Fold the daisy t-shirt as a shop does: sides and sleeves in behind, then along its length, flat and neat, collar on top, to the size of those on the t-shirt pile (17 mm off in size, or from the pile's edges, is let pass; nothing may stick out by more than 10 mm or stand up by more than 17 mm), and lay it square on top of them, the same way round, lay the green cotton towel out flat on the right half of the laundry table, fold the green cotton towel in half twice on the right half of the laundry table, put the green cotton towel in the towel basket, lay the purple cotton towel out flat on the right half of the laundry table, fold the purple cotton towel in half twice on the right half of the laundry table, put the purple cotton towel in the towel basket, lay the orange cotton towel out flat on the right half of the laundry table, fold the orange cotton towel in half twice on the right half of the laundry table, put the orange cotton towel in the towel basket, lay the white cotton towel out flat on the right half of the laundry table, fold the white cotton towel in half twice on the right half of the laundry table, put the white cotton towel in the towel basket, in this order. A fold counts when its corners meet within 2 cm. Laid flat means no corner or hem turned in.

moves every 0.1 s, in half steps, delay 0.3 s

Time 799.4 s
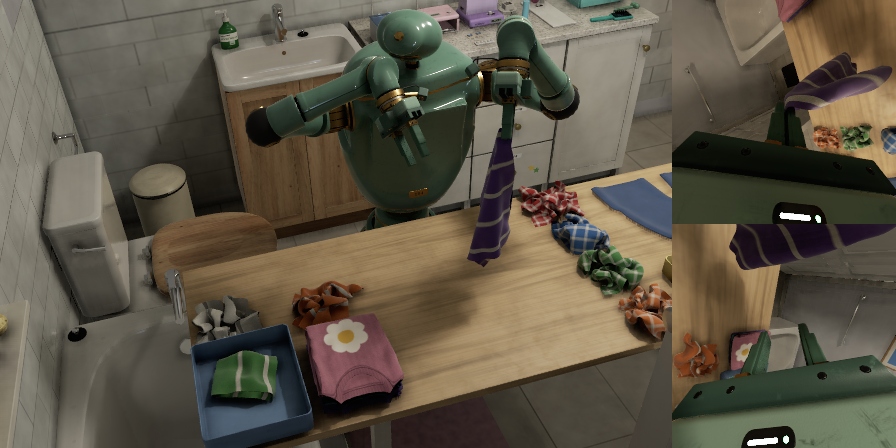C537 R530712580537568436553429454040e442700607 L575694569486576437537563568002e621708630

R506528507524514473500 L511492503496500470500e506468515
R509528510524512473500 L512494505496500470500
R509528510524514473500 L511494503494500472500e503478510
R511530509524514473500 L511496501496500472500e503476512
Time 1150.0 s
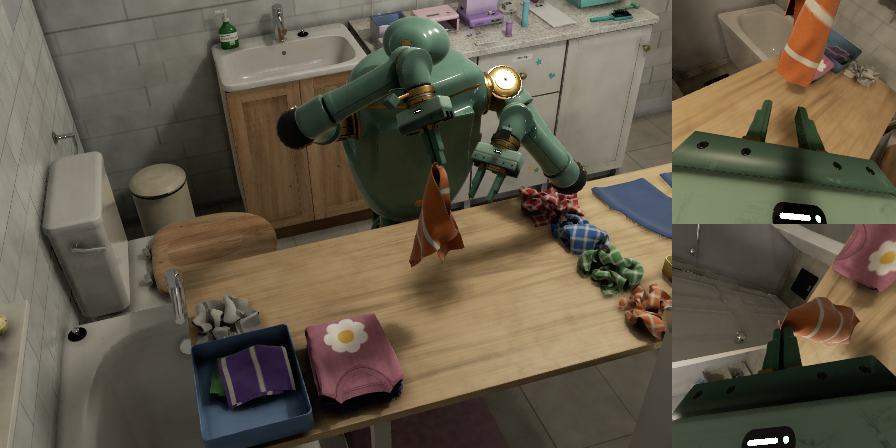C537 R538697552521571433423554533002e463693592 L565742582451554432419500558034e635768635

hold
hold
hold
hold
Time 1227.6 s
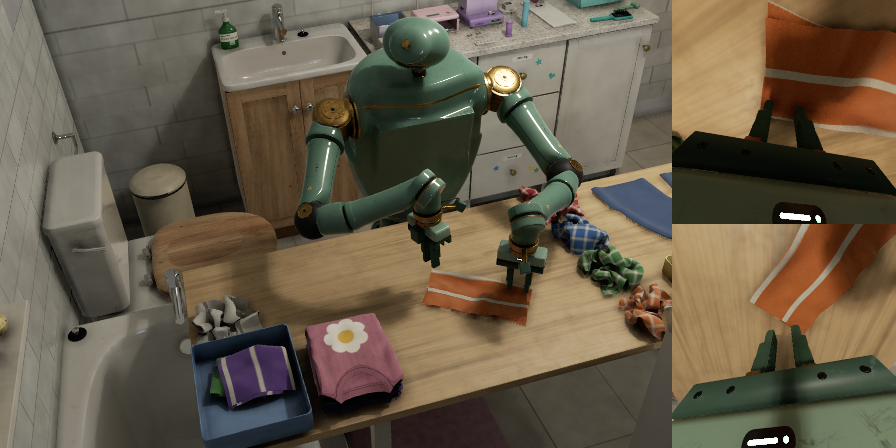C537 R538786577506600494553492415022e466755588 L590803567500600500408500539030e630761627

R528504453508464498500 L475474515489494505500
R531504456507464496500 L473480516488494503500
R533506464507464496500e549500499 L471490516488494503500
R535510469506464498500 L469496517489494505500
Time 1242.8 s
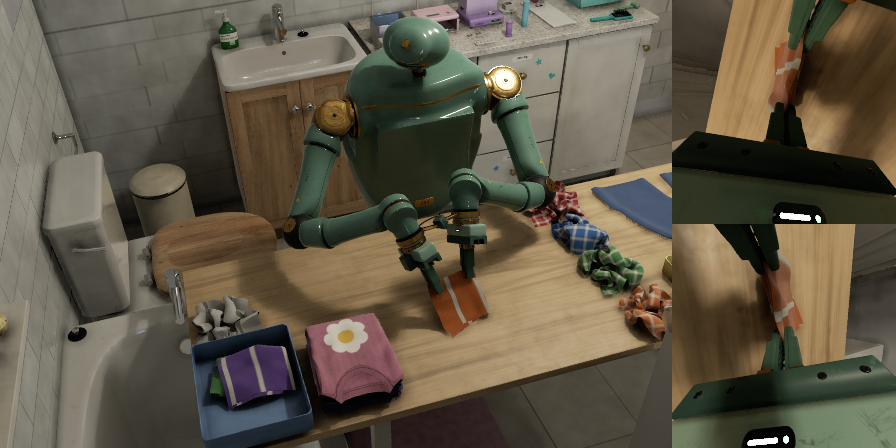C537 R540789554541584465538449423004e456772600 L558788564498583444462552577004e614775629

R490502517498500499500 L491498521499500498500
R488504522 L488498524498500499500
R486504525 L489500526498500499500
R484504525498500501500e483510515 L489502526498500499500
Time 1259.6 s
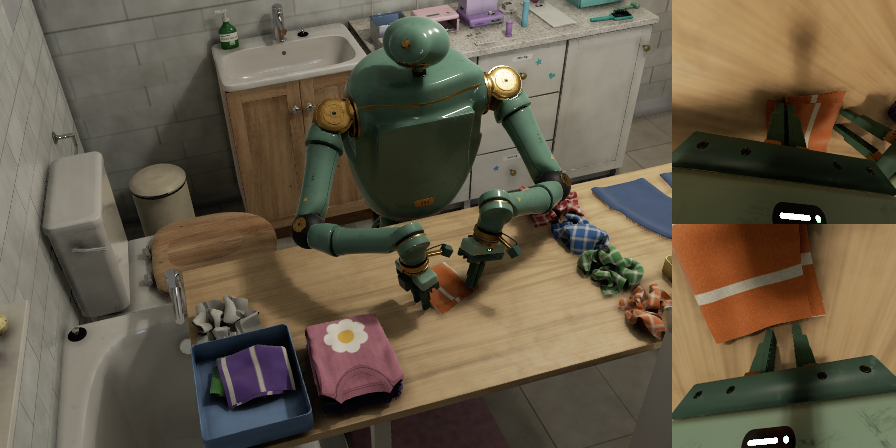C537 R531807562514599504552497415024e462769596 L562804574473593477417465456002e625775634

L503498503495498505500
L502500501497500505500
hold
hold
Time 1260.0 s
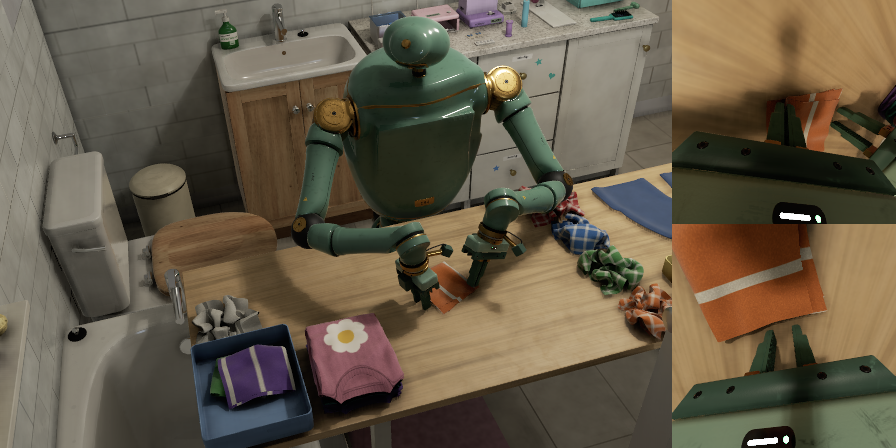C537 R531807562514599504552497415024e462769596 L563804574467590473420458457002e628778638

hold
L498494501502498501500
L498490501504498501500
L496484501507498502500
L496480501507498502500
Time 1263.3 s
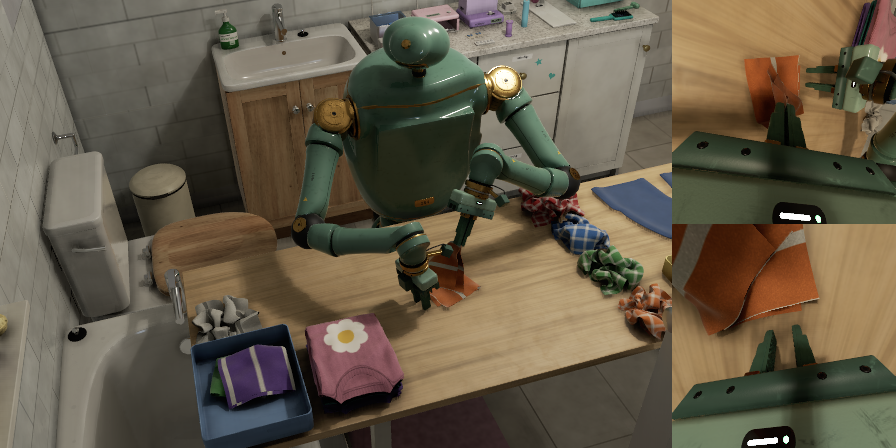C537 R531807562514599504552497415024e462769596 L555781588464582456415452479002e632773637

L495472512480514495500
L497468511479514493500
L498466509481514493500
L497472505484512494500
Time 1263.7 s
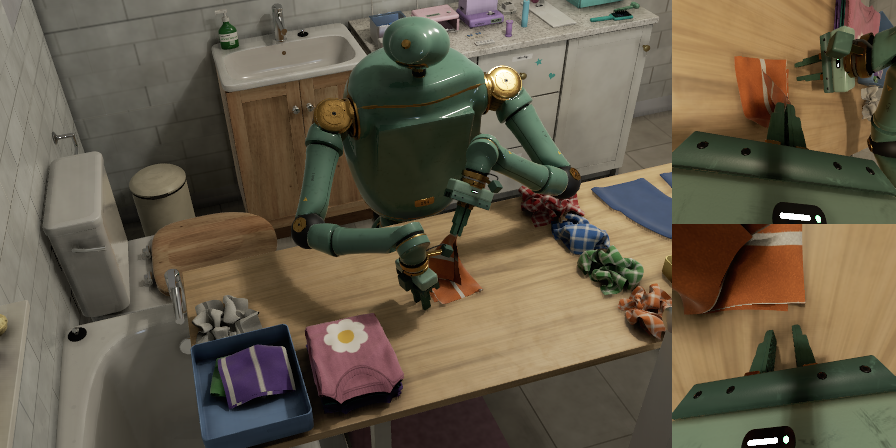C537 R531807562514599504552497415024e462769596 L554777592462576447412454496002e633774638

L497480503488510495500
hold
L500496500
L500498500
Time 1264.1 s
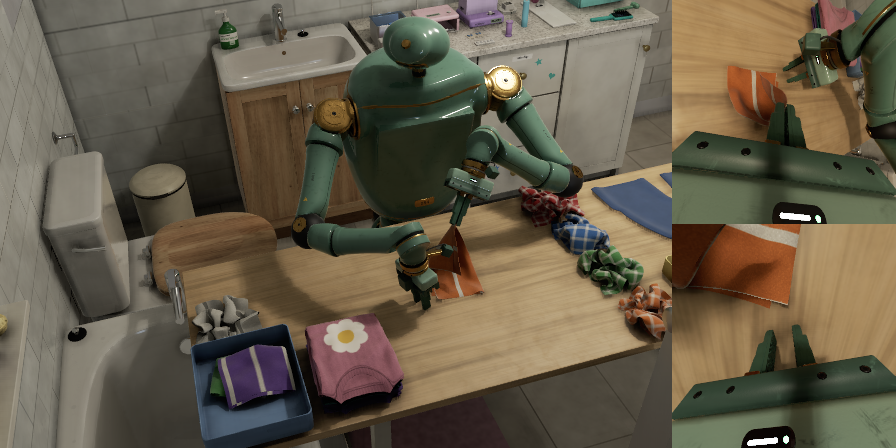C537 R531807562514599504552497415024e462769596 L553770594460570440410458511002e634772637

hold
hold
R498496501501502498506 L500492500498506499500
R496490499503502495500 L500484500495514497500
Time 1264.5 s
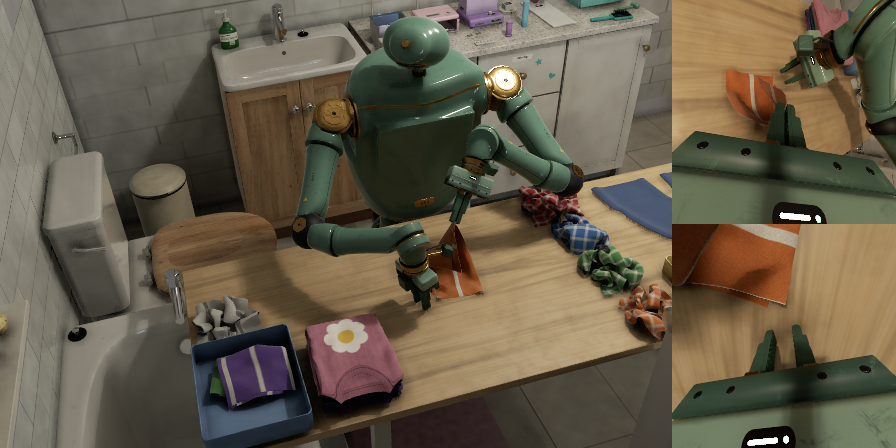C537 R531807562514599504552497415024e462769596 L553769594460569440410459514002e634772637

R493480498504502493500 L504476499493522496500
R491472498506504490500 L506470498490526494500e516492504
R489464499506504490500 L508468498490528494500e516490504
R487462499506504490500 L509468495490528494500e516488504
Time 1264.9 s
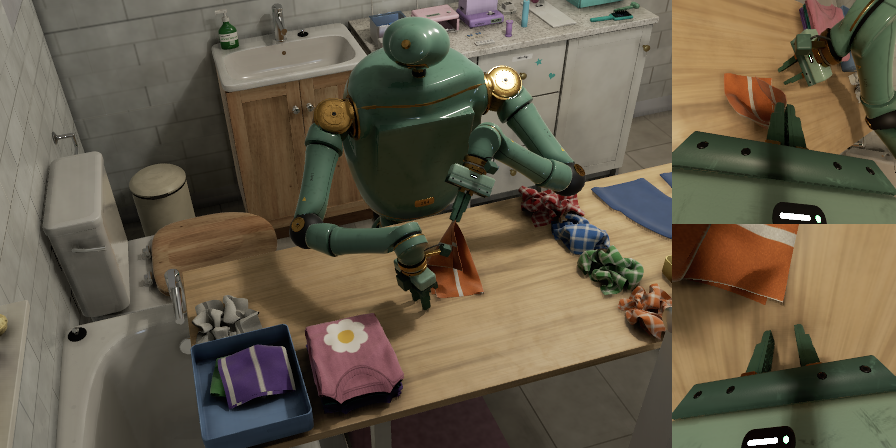C537 R530806562516599506551497414030e461769596 L553767594456568441410461521002e635771637

R487458497507504488500 L510464493488528495500
R485460498507506488500 L512464492488528495500
R483458499508506485500 L514462490488528495500
R481456499508506483500 L515464487488528495500
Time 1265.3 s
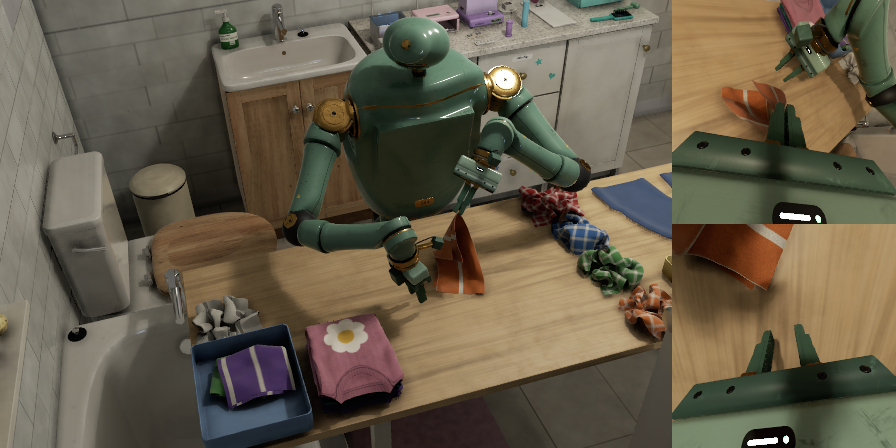C537 R528798562524597509548496413030e457766595 L555760593448566446415467542002e639768637

R479450500508508483500 L517464485488528495500
R480448502510508483500 L516460483487528497500
R480448502510506483500 L515460481487528497500
R478448502508506483500e475488507 L514464482486526496500e495490491
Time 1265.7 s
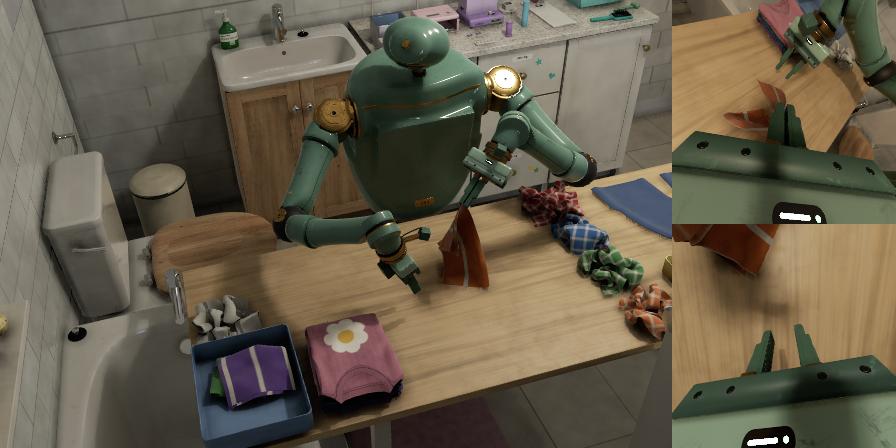C537 R523788561537592513543496410030e449762596 L559751590438563453427476564002e643764638

R480444502507506481500 L512464482484526496500e492492488
R482442503509506481500 L512464484482526497500e492490488
R484436502509506481500 L514466482482524497500
R484430502509506479500 L514464482482524497500
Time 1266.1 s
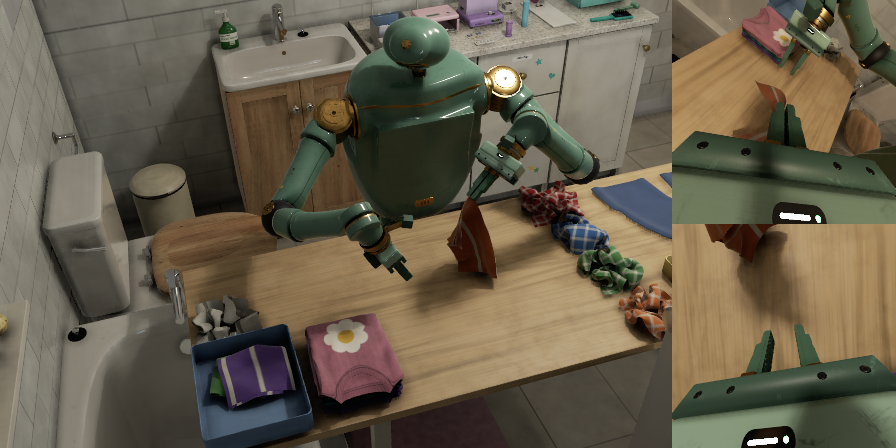C537 R519778562548587516538496408030e445759597 L562744586432561459439484578002e643762636

R485428504509506479500 L512464484482524497500
R487430506509506479500 L510466485482524497500
R491444505506504484500 L509474487487518497500
R493458504503504489500 L506482492489512499500
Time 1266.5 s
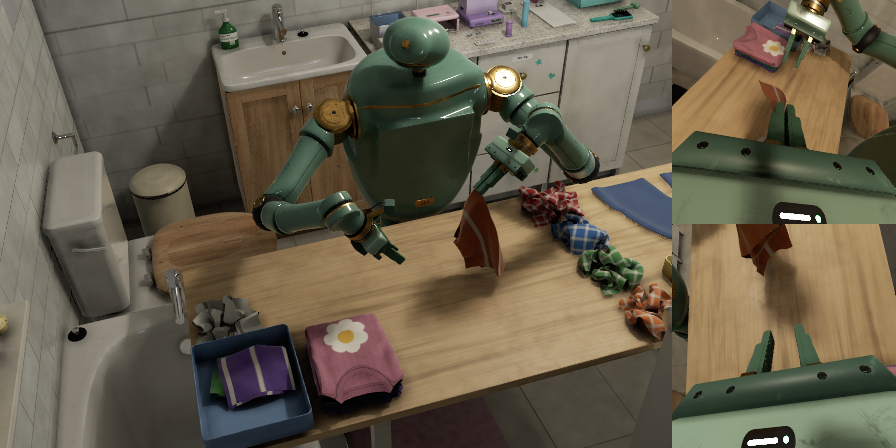C537 R516764562561577518533496406030e439756599 L564737582426557465455496589002e642759634

R497478503503502495500 L503492497494506500500
hold
hold
hold
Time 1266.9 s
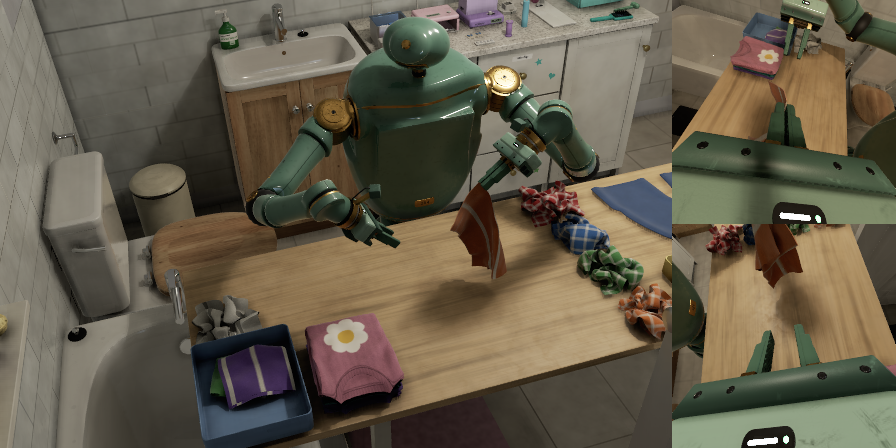C537 R514753563569570519530496405030e435752600 L566732580423556469466505594002e641756631

hold
hold
hold
hold
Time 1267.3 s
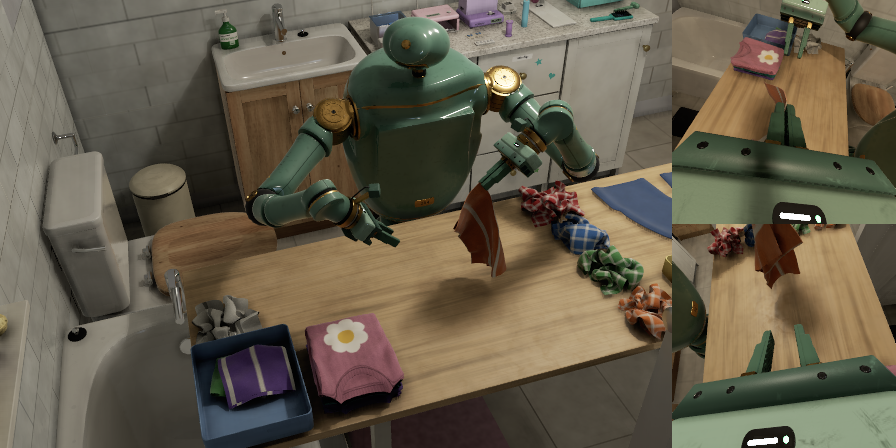C537 R514753563569570519530497405030e435752600 L566732580423555469466505594002e641756631

hold
hold
hold
hold
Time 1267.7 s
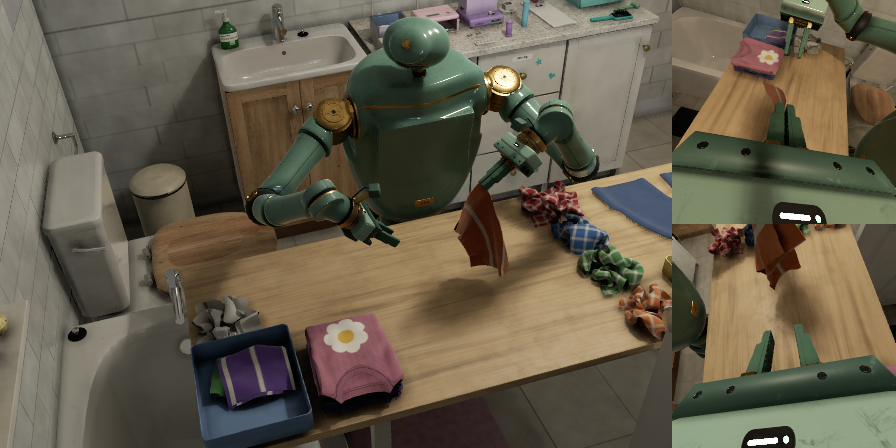C537 R514753563569570519530497405030e435752600 L566732580423555469466505594002e641756631

hold
hold
hold
hold
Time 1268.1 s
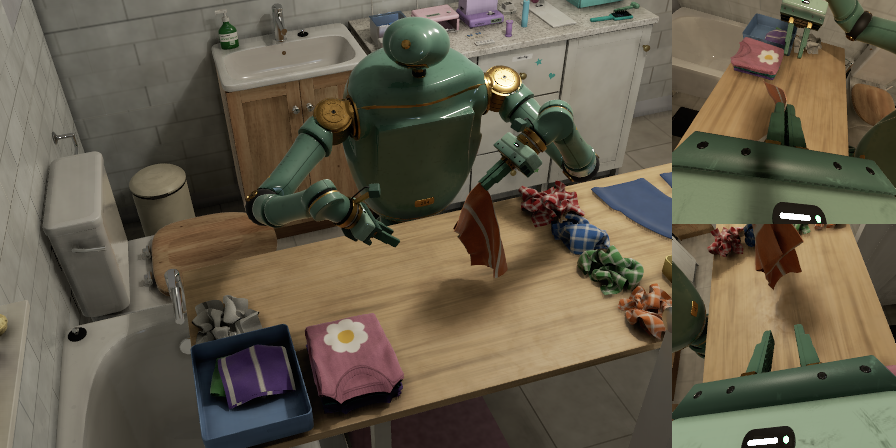C537 R514753563569570519530497405030e435752600 L566732580423555469466505594002e641756631

hold
hold
hold
hold
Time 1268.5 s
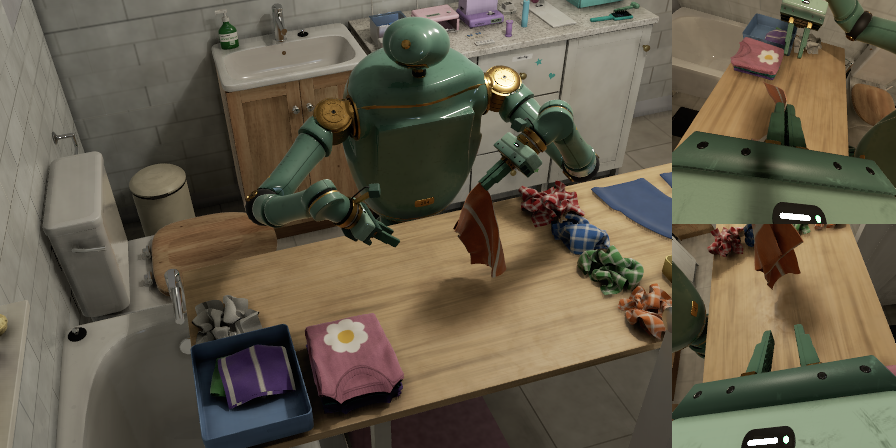C537 R514753563569570519530497405030e435752600 L566732580423555469466505594002e641756631

hold
hold
hold
hold
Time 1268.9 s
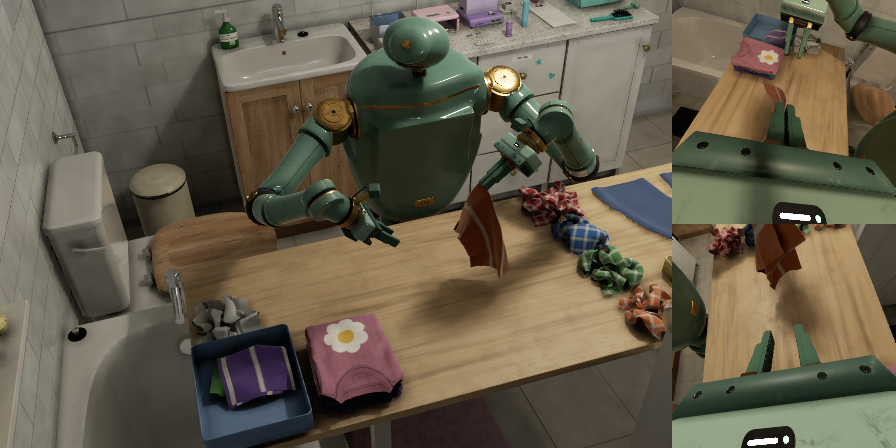C537 R514753563569570519530497405030e435752600 L566732580423555469466505594002e641756631

hold
hold
hold
hold
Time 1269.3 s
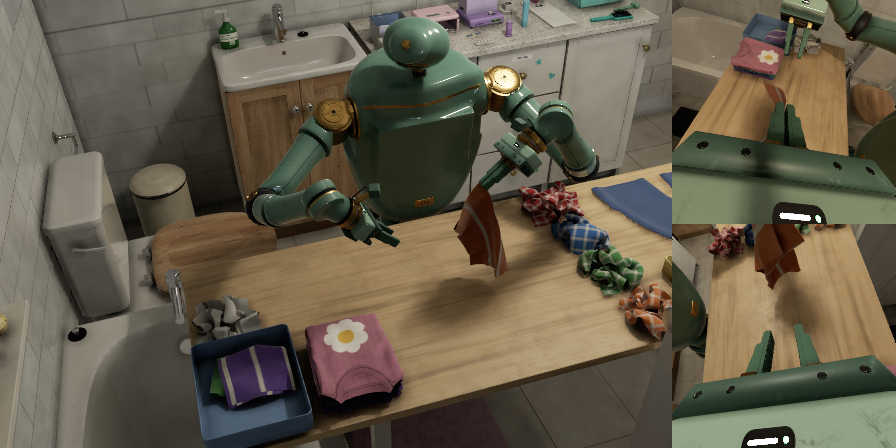C537 R514753563569570519530497405030e435752600 L566732580423555469466505594002e641756631

hold
hold
hold
hold
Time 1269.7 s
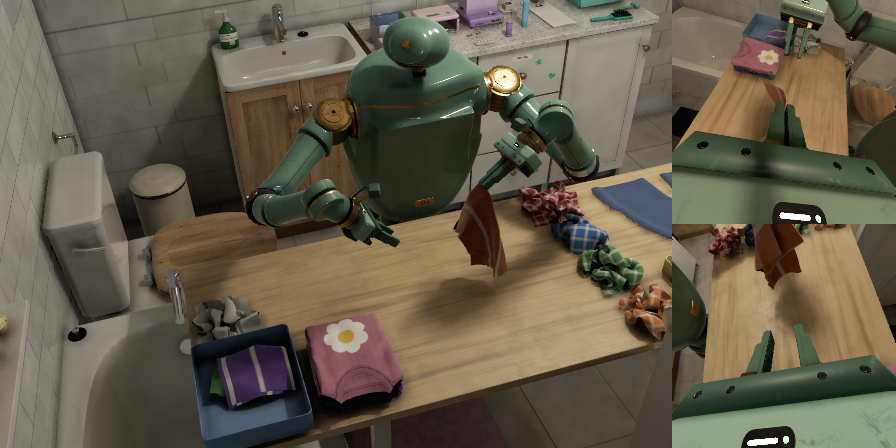C537 R514753563569570519530497405030e435752600 L566732580423555469466505594002e641756631

R502498499499498498506 L497498503500506500500
R501500498501498498500 L495498505501510498500
R500500494503496495500 L494498508501512498500
R502500493503496495500 L492500508499514498500
R503498495503496495500 L488500510500518500500
R501498496505496495500 L488500508500518500500
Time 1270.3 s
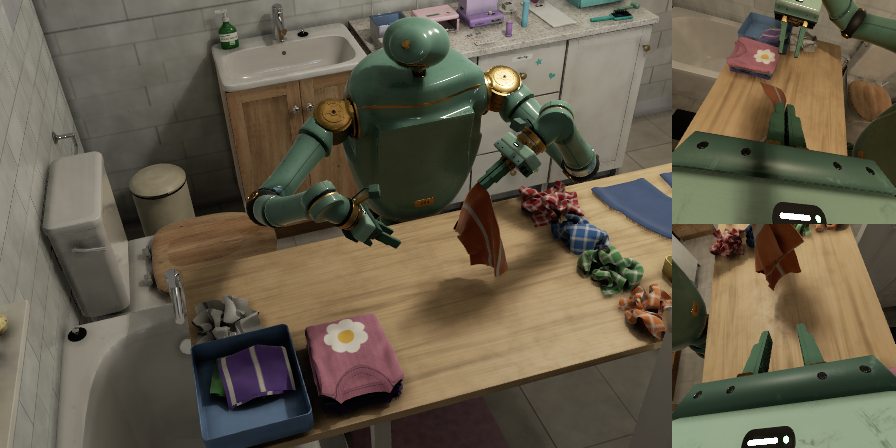C537 R514753562570569521531497405036e436752600 L566732580422556473471505595002e640756631

R498498494505496495500 L488500508499518498500
R501498496503496495500 L486500508499518498500
R501498496503496495500 L486498510499516498500
R501500496503494495500 L487500512501516498500e484496488
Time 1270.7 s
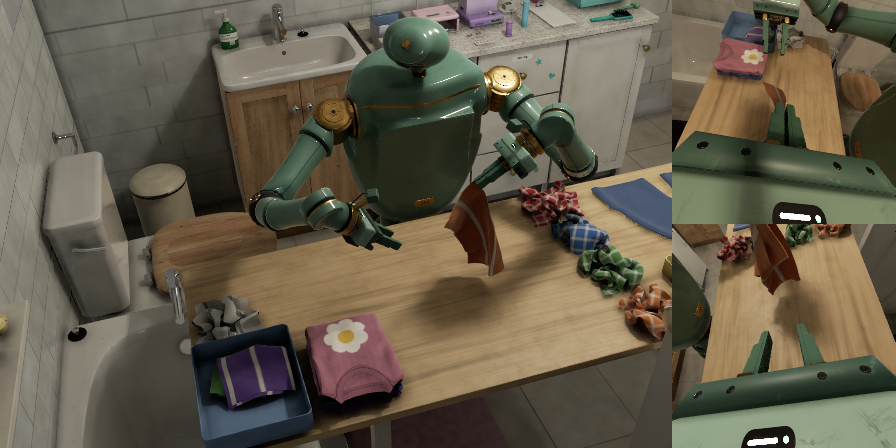C537 R514753561572565525534499406036e437752599 L563732582419557483483505598002e639755629

R501500498503494495500 L487500512501518498500
R499500498503496495500 L486500510500518500500
R499500498505496495500 L486500510499516498500
R499500498503496495500 L486502510499516498500
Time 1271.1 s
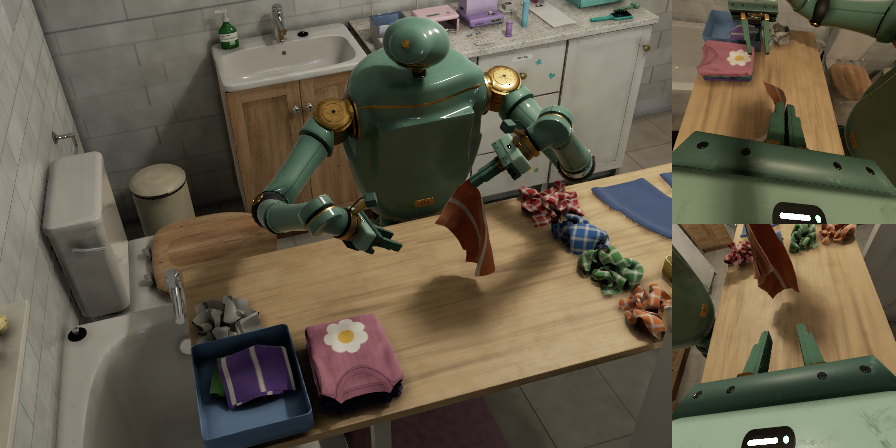C537 R514753559573562529538499407036e439753598 L560732584419558493496505600002e636753627

R502498499503496495500 L486502510499518498500
R502498499503496495500 L486500510499518498500
R504498499503496495500 L484498511499518498500
R504498501503498495500 L484500511499516498500
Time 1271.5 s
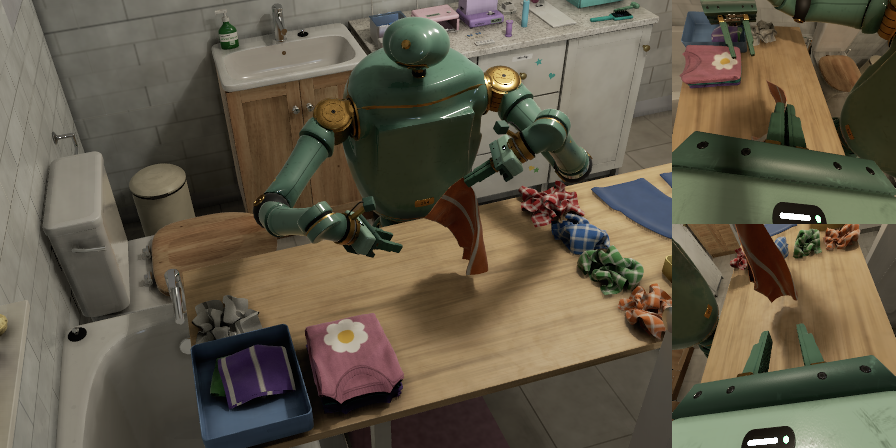C537 R514753559575558533540500408036e440753597 L557733586419559504508505600002e633752625

R506498500503498495500 L486500510499516498500
R506498500502496493500 L487498512499518498500
R506496500502496493500 L487498512499518498500
R507496502503498495500 L485500513499516498500
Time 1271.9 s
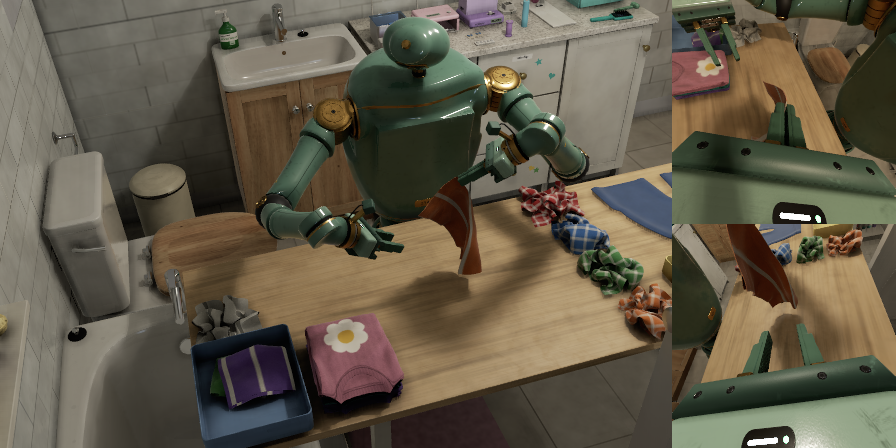C537 R515753558576555536542500409036e442754596 L554733588421560514521505598002e630749622

R507496502503498495500 L485502513499516498500
R507496502503496495500 L485502513499518498500
R507496502503496495500 L485502513499518498500
R507498504503496495500 L485500513499516498500
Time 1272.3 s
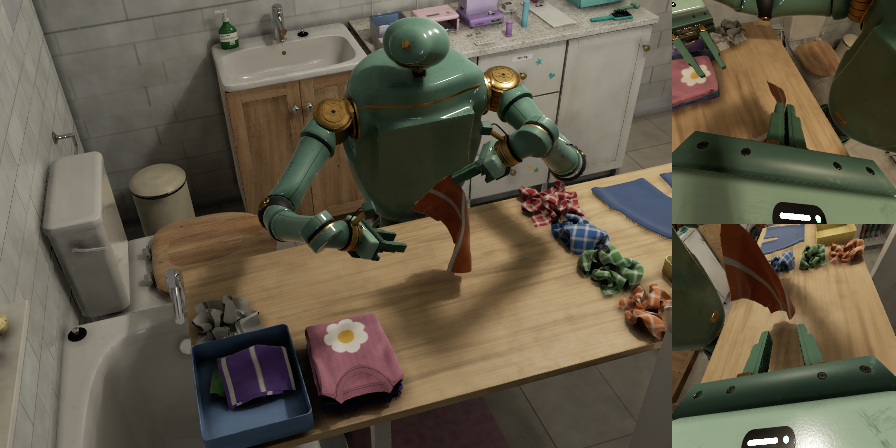C537 R517752558577550539545500411036e443754596 L551733590424561523533505594002e627747620

R507498504503498495500 L487500512499512498500
R504498501501498496500 L490500509499508498500
R502498501
L499498502500502500500
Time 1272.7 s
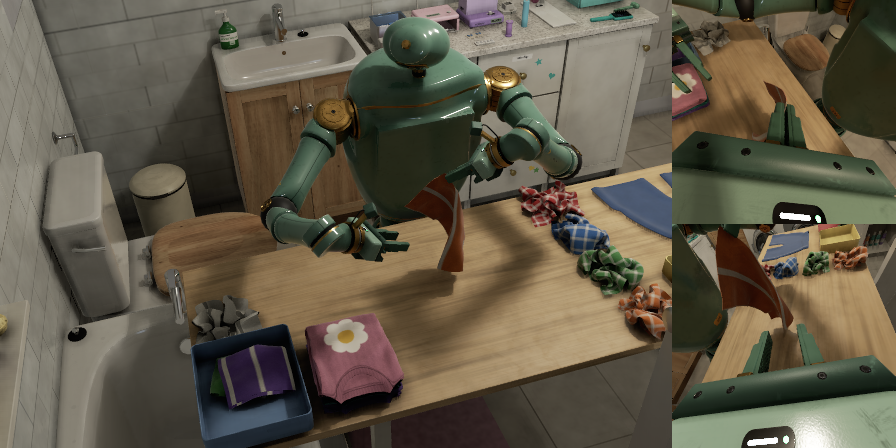C537 R518752559578547542547500412036e445755595 L548733592429562532545505589002e624744618

hold
hold
hold
hold
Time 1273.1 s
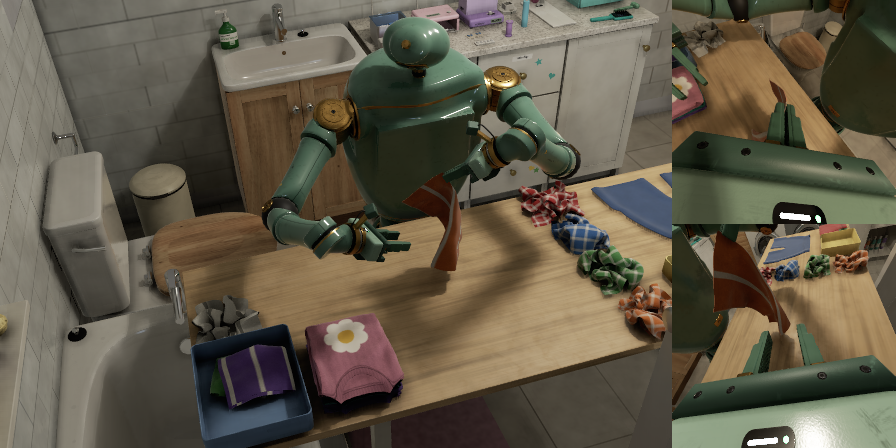C537 R519752559578545543548500412036e446755595 L547733593430563534548505588002e623743618

hold
hold
hold
hold
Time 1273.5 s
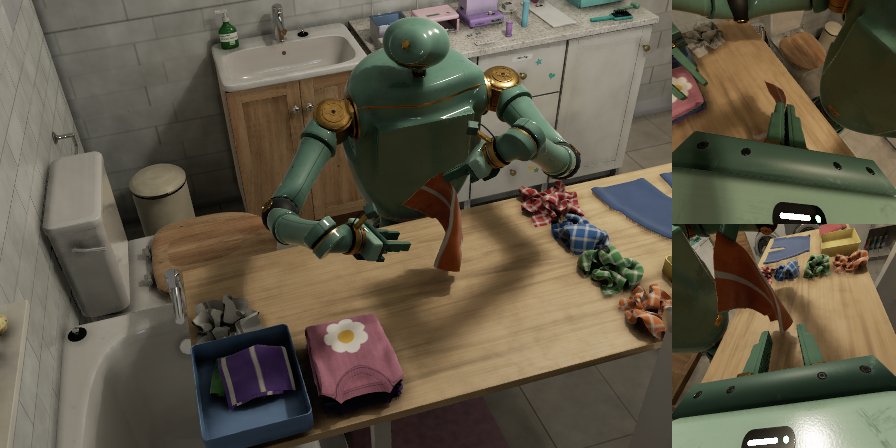C537 R519752559578545543548500412036e445755595 L547733593430563534548505588002e623743618

hold
hold
hold
hold
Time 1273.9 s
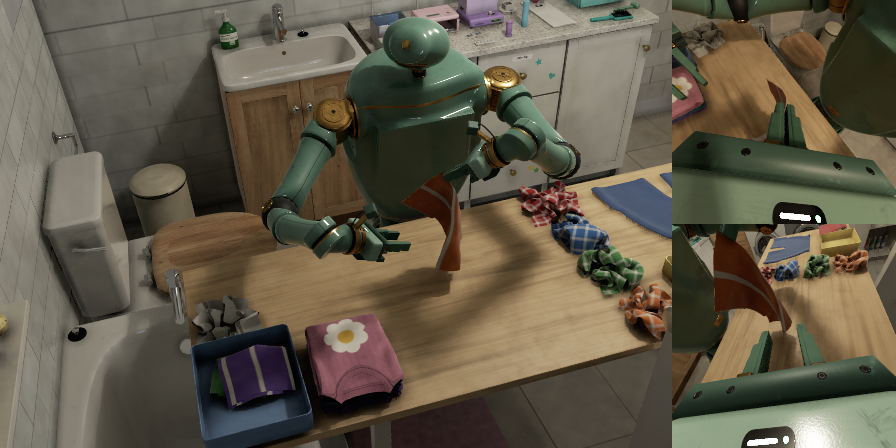C537 R519752559578545543548500412036e445755595 L547733593430563534547505588002e623743618

hold
hold
hold
hold
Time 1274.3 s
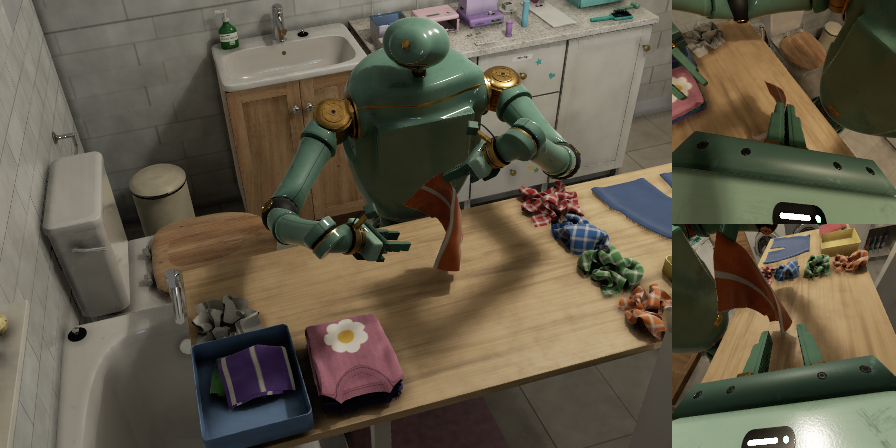C537 R519752559578545543548500412036e445755595 L547733593430563534547505588002e623743618

hold
hold
hold
hold
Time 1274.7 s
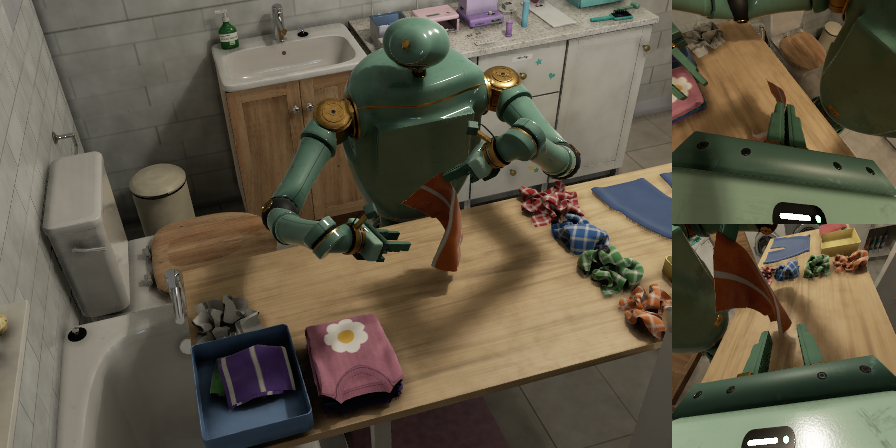C537 R519752559578545543548500412036e445755595 L547733593430563534547505588002e623743618

hold
hold
hold
hold
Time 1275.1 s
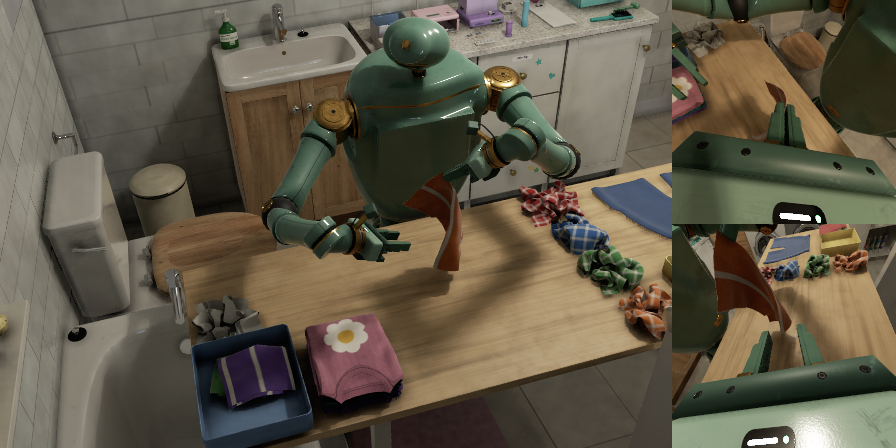C537 R519752559578545543548500412036e445755595 L547733593430563534547505588002e623743618

hold
hold
hold
hold
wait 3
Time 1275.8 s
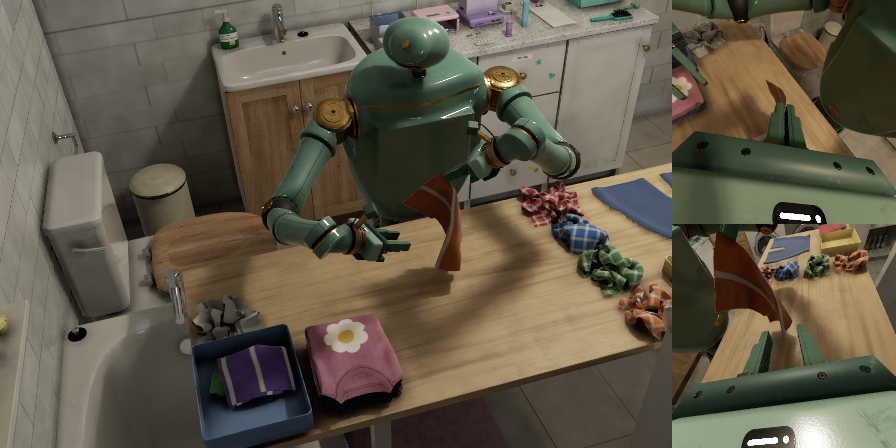C537 R519752559578545543548500412036e445755595 L547733593430563534547505588002e623743618

hold
hold
hold
hold
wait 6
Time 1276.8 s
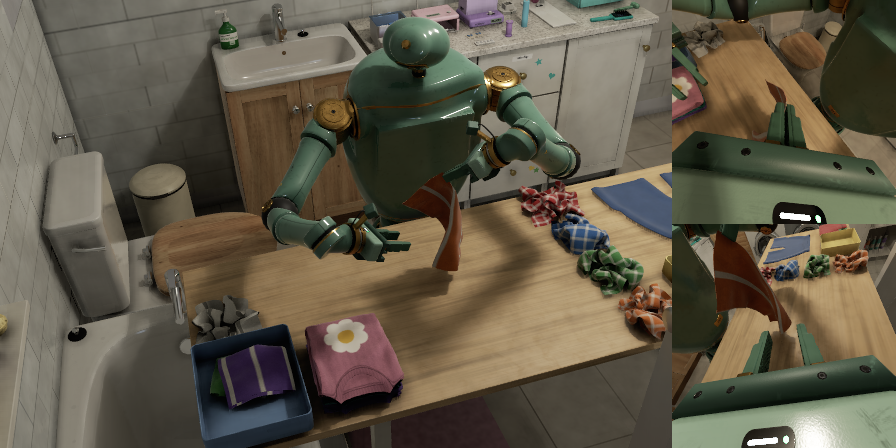C537 R519752559578545543548500412036e445755595 L547733593430563534547505588002e623743618

hold
hold
hold
hold
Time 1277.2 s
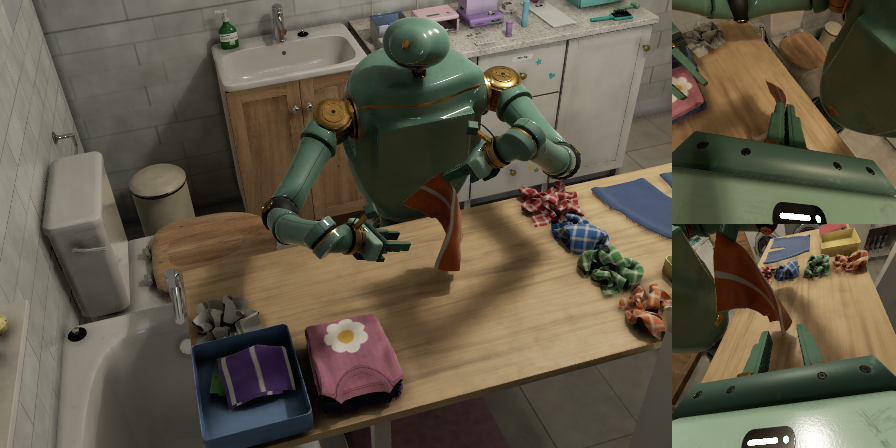C537 R519752559578545543548500412036e445755595 L547733593430563534547505588002e623743618

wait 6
R508498508
R518496514499496498500
R527496524497494497500
R535496528496492495500
R538498531496492495500
R538498531496492495500
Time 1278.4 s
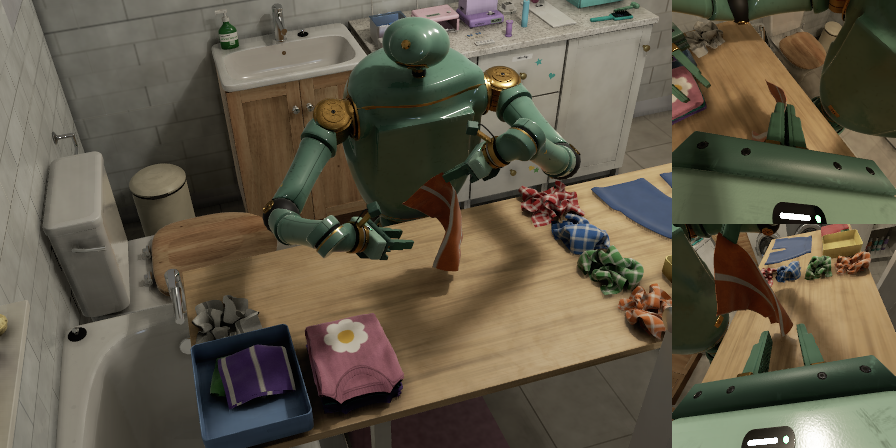C537 R521751560578545544549499413036e446756595 L547733593430563534547505588002e623743618

R536498532496492493500
R535498530498490492500e527522499
R535500528498490494500
R535502528496490495500
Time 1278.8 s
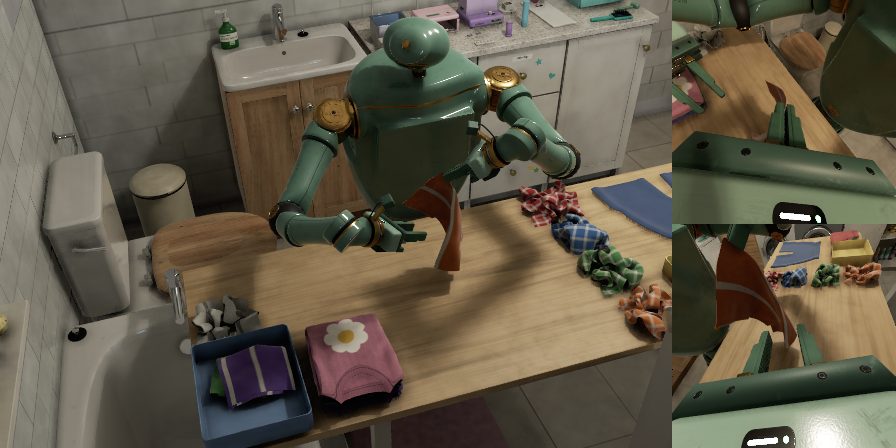C537 R529751567577543547554495416036e449759595 L547733593430563534547505588002e623743618

R535502528496492493500
R533506528496492493500
R532512526496492495500
R532516524496490495500
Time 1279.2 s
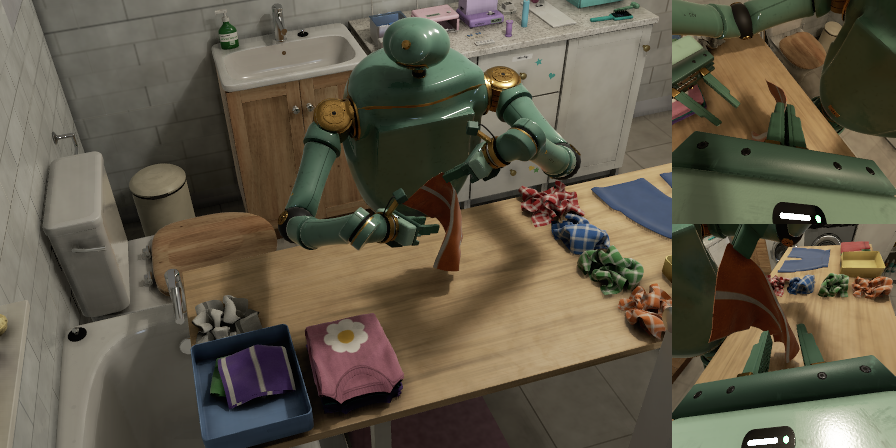C537 R537752572575541552560490420036e455763594 L547733593430563534547505588002e623743618

R524516518496492495500
R514512513
R506506507499498498500
hold
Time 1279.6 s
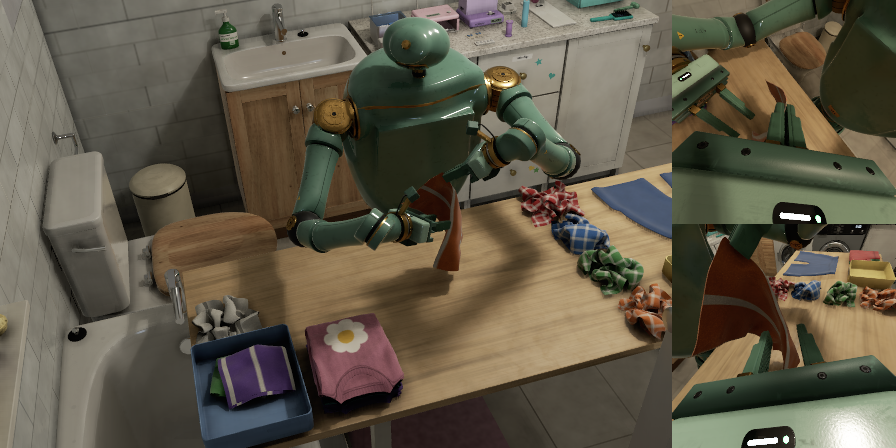C537 R544754578574539555564485425036e460767595 L547733593430563534547505588002e623743618

hold
hold
hold
hold
hold
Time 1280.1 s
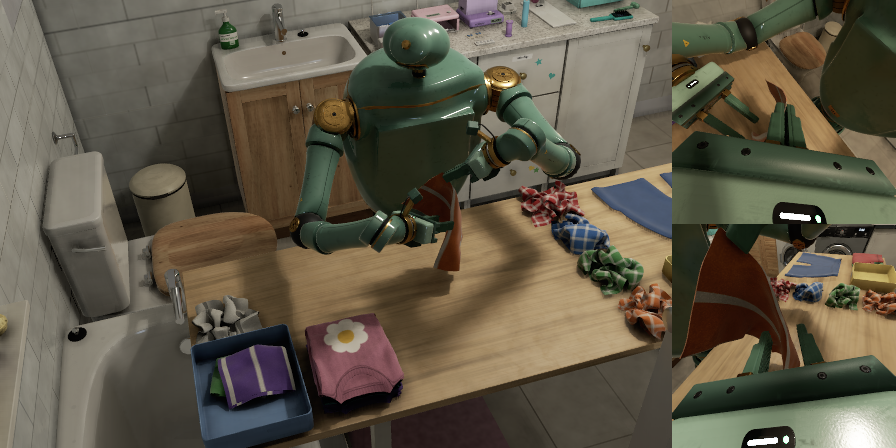C537 R545756579573538556565484426036e462768595 L547733593430563534547505588002e623743618

hold
R506500507
R511504511
R517506516
R519506517
R520510519
R519512517
R516508512
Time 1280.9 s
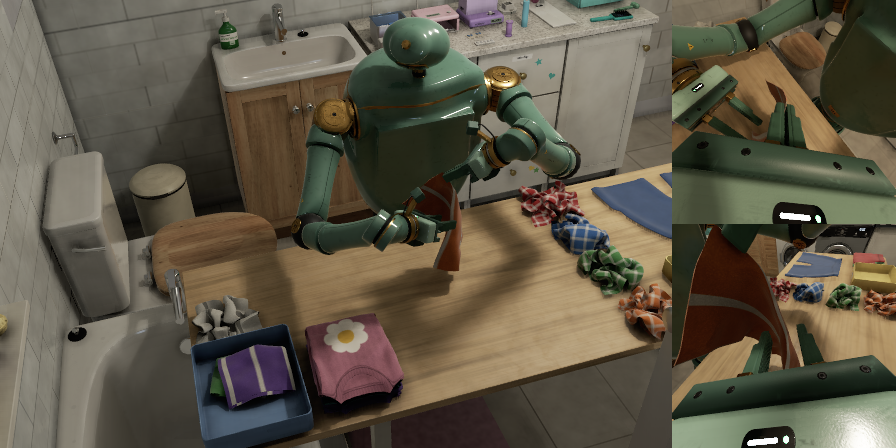C537 R548757580573538556565484426036e463770596 L547733593430563534547505588002e623743618

R511504509
hold
hold
hold
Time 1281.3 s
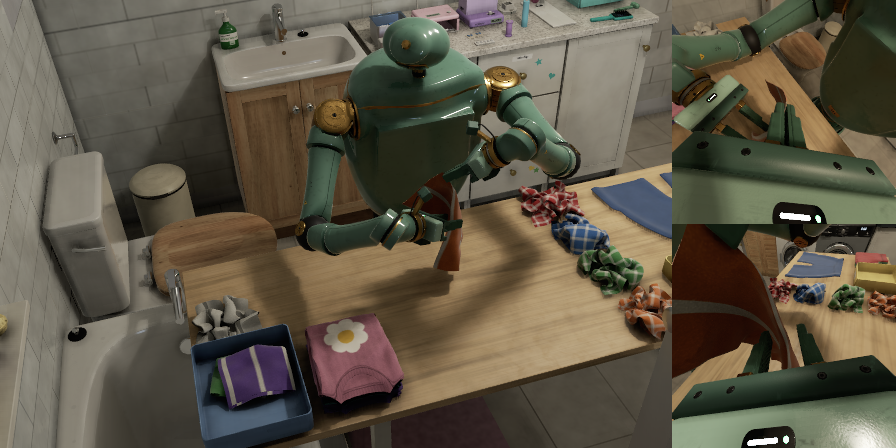C537 R552759584573538556565484426036e465772597 L547733593430563534547505588002e623743618

R501500502500500500496
hold
R501500502500500500496
R500498500
